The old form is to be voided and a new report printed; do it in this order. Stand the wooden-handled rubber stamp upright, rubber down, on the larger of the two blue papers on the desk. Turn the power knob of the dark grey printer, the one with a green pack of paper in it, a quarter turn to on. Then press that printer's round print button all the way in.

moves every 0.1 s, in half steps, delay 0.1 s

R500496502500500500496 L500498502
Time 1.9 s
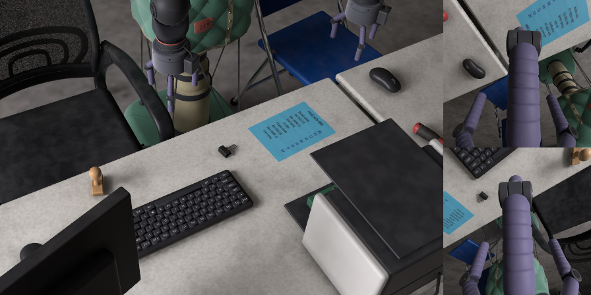C549 R482740495501600501413501450102e447653571 L595742549500600501415501448102e573657628

R488508499
R466528495500500500490 L500496502
R441554488
R420574481500500500492
R409588477
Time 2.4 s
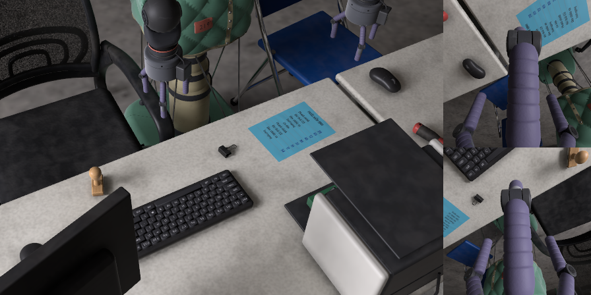C549 R474748493501600501413501450086e444655569 L595742549500600501415501448102e573657628

R402594471500500500494
R400594469
R398594470498500502494
R398594472
R395596474498500502495 L501498504
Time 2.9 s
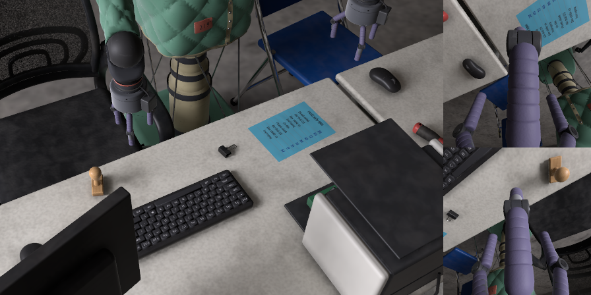C549 R454767486501600502413501450074e436666561 L595742548500600501415501448102e573657628

R398594472
R401590473498500500497
R417578476
R433562480
R456542487
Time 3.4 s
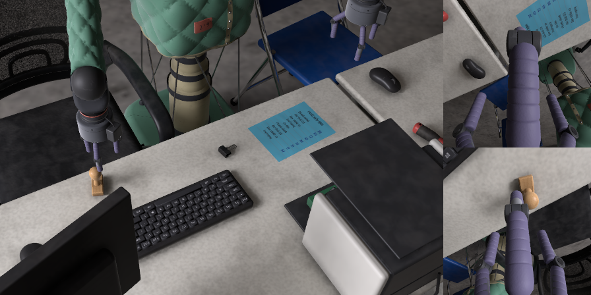C549 R436785480501600501413502450066e429679555 L595742548500600501415501448102e573657629

hold
R490506500
hold
hold
hold
hold
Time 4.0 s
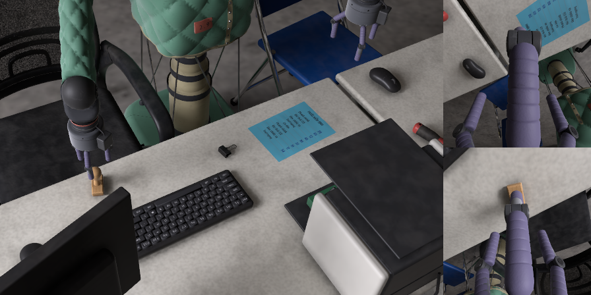C549 R433788479501600501413501450066e428682554 L595742549500600501415501448102e573657628

hold
R501494504
R503492505
hold
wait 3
R497516503500500500503
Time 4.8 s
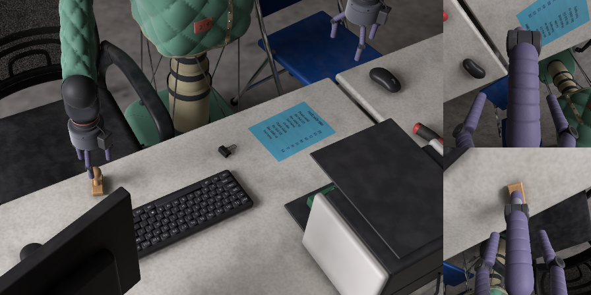C549 R433788480501600501413501450066e428681554 L595742549500600501415501448102e573657628

R497536503500500500495
R497558505
R497564503500500500494
R497560503
R497548503
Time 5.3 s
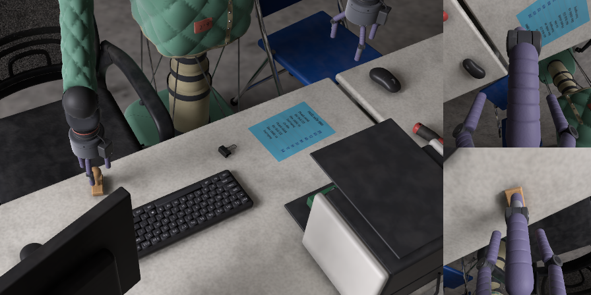C549 R432797480501600501413502450060e428686552 L595743548500600501415501448102e573657628

R498528502
hold
hold
hold
hold
R502498502500500500460
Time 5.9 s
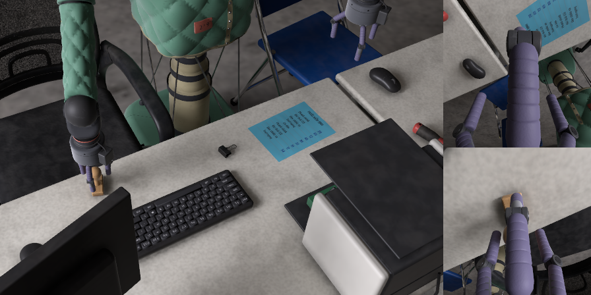C549 R432802480501600501413501450060e428691551 L595742549500600501415501448102e573657629

R502496502500500500460
R502496502500500500460
hold
R501496504500500502460
R499496504500500502460
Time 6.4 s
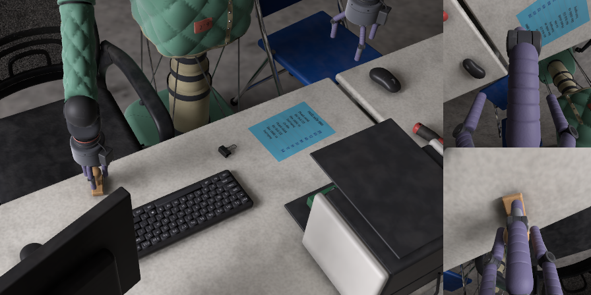C549 R432803480501600501413501450029e428691551 L595742549500600501415501448102e573657628

R501496504500500500490
R500496502498500500490
R502492502498500500490
R507468506500492500500
R516442510500484500500
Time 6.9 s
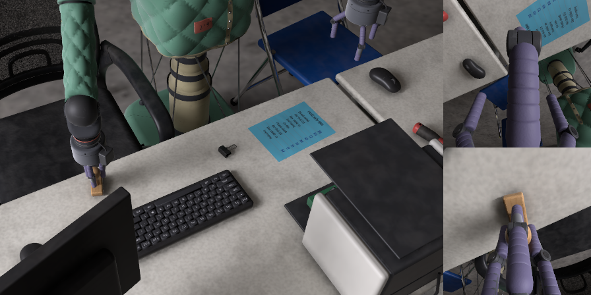C549 R432802480501600501414501449028e428690551 L595743548500600501415501448102e573657628

R543424521500474500500
R571426533500468500500
R598448547500466500500
R615470555500466500500
R622486559500466500500
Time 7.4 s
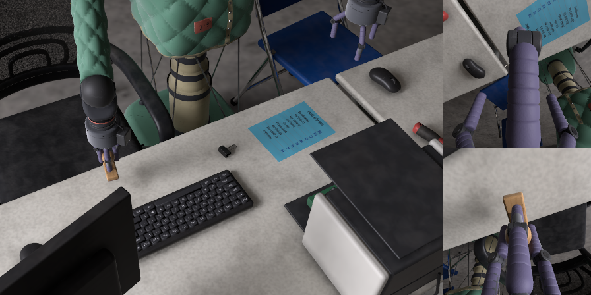C549 R444791485500600501424500435028e431680555 L595742549500600501415501448102e573657628

R624490559500466500500
R626492560500468500500
R628492562502468500500
R630494560500468498500
R632498561500468498500
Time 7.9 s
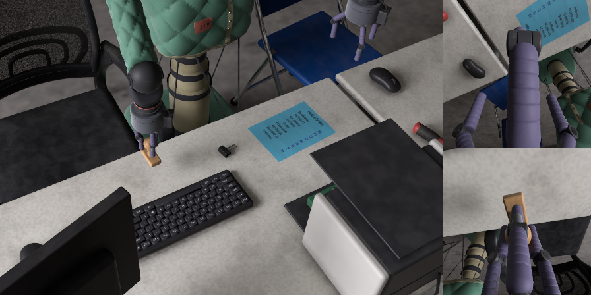C549 R472790498500600501443500418028e444672558 L595742549500600501415501448102e573657628

R633498559500468498500
R632498561500468500500
R630496560500468500500
R630496560500468500500
R628496560500468500500
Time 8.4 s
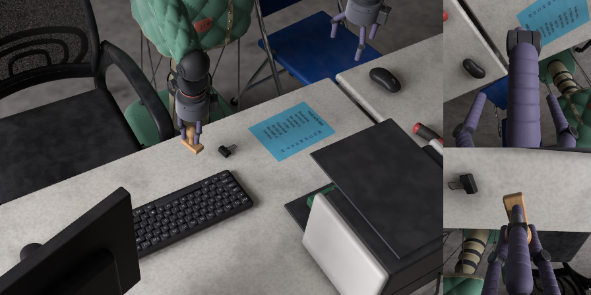C549 R495790508499600501461500408028e455671560 L595743549500600501415501448102e573657628

R627496558500466500500
R625496555500468498500
R627496556500468498500
R629496558500468498500
R629494558500468500500
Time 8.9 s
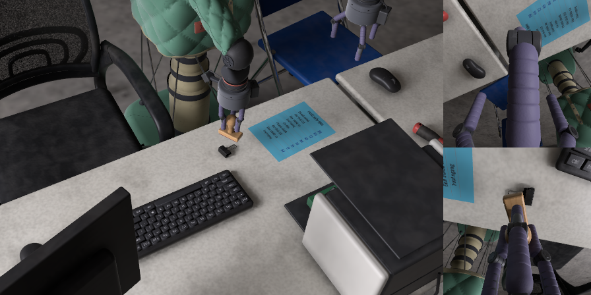C549 R524790520499600501485501401028e474672563 L595743549500600501415501448102e573657628

R629492558500468500500
R629494558500468500500
R629496558500466498500
R625502557500466498500
R612518550500466498500
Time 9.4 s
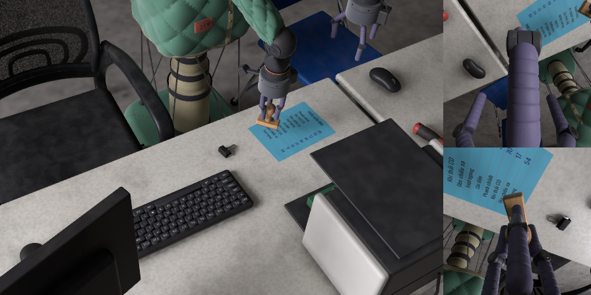C549 R547789530499600501505501400028e488675567 L595743549500600501415501448102e573657629

R593536542500468498500 L498496502
R565548530500474498500
R539550519498480498500
R518536510
hold
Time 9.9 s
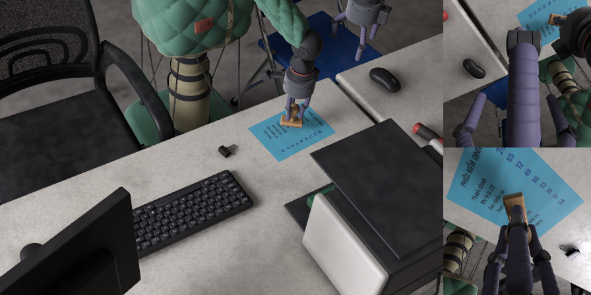C549 R563798537499600501525501403028e502685571 L596742549500600501415501448102e573657629

R500504502500498500500
hold
hold
hold
hold
hold
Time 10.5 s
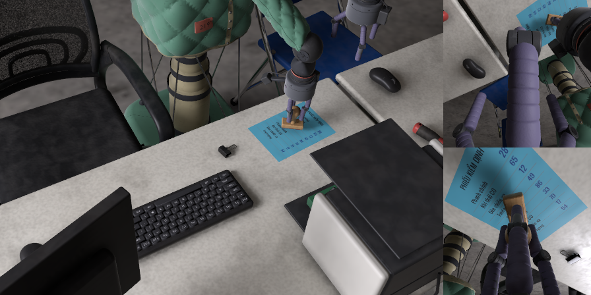C549 R564799537499600501525501403028e503685570 L596742549500600501415501448102e573657629

R496496501
R494498501
hold
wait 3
R498502502
R498508502
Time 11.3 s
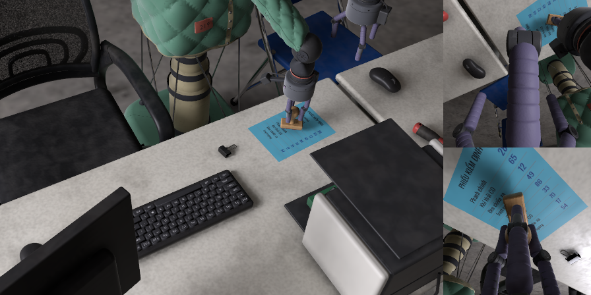C549 R563799537499600501525501403028e502685570 L595742549500600501415501448102e573657628

R497512503
R498512502
R500508502
R500504502
hold
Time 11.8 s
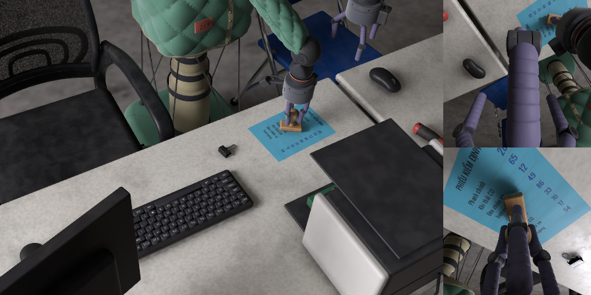C549 R563802537499600501525501403028e503687570 L595742549500600501415501448102e573657629

R498500500500500500527
R498498500
hold
hold
hold
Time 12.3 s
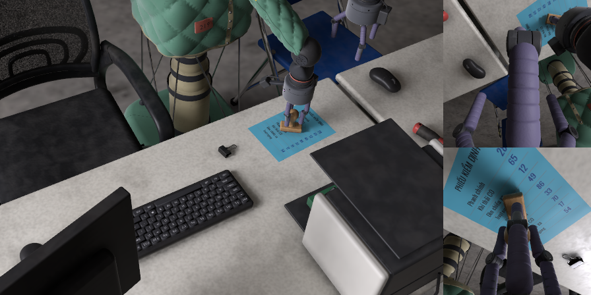C549 R563802537499600501525501403051e503688570 L595742549500600501415501448102e573657629

hold
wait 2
R498470502
R498444500498498498500
R500422500497492487500
R500420498495484474503
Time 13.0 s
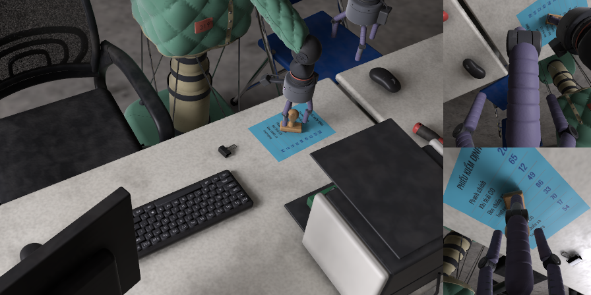C549 R563799537499600501526501403056e502685570 L596743549500600501415501448102e573657628

R500426492493480464503
R499436484493478458495
R500450473491480455500
R500460461487482454490
R499472447481484455500
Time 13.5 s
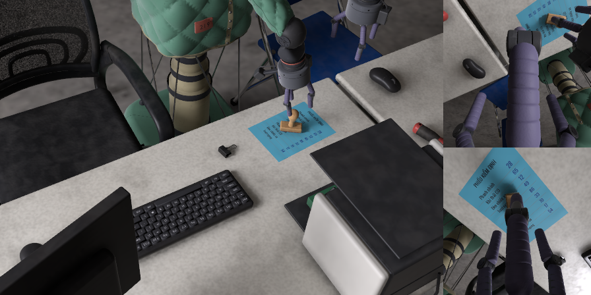C549 R563785534525597497537488408059e488671570 L595742549500600501415501448102e573657628

R496480434474488460483
R494488421464492466500
R494492415459494471500
R493494427461496480500
R494494441468498487500
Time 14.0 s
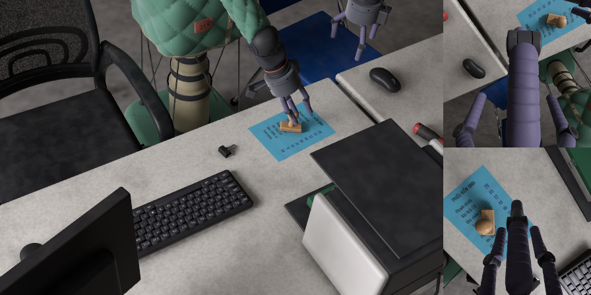C549 R563783522548586484538463415042e481671567 L595742549500600501415501448102e573657628

R497492456473500490500e491526504 Le501504494
R498492463477500493503e490534516
R498494463479500493503e490546529
R496496462478500495503e489560541
R498496463477502495503e488572547
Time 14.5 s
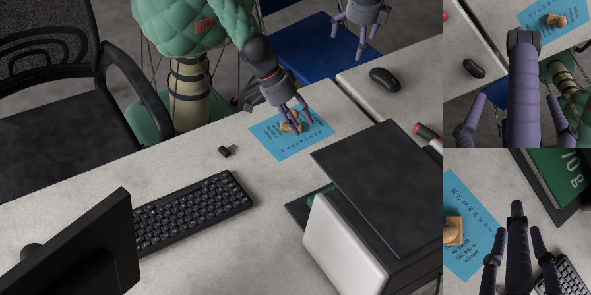C549 R562782511555577468535444425042e477678569 L595742549500600501415501448102e573657629

R498496463475502495503e488572545
R498498463475500495495e495572542
R499500459473500494500e497582544
R502498451468502495500e497594544
R503496449466502495505e500602549
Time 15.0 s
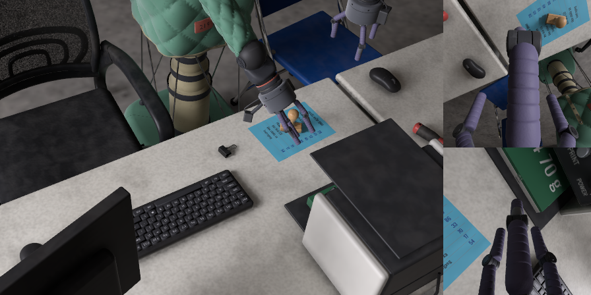C549 R562782504557570456533432435045e475689577 L595742549500600501415501448102e573657628

R504494454468502495500
R502494460472502496500
R503494466474502497500
R503494468474502497500
R506494462470502496500
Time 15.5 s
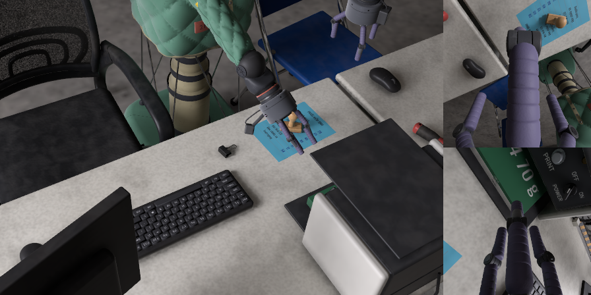C549 R563782494558558443531419450040e476706585 L595742549500600501415501448102e573657628

R509494449462504496500e521540480
R513496439454508496500e530536463
R513498431449512497500e536538455
R514498433447512497500e541548453
R518496436448512495500e545558452
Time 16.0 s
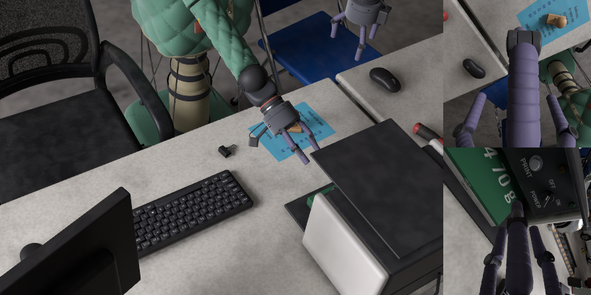C549 R566782483558537427527407474040e481717581 L595742549500600501415501448102e573657628

R518494445450512495500e544560458
R519494451454512494500e545566461
R514494462460510496500e539564469
R510496473470508496500e532554476
R506494481476506497500e522540482
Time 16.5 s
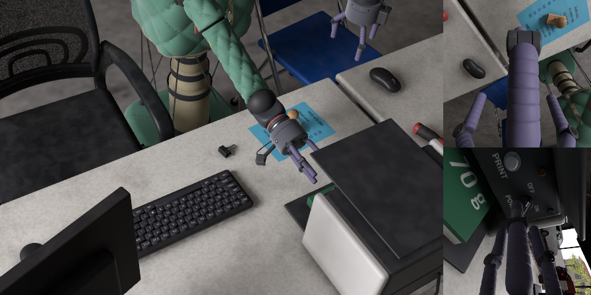C549 R570783472553511416524403503040e489728574 L595742549500600501415501448102e573657629

R503494486482506496500e520532484
R502494490488504498500
hold
hold
R500496502
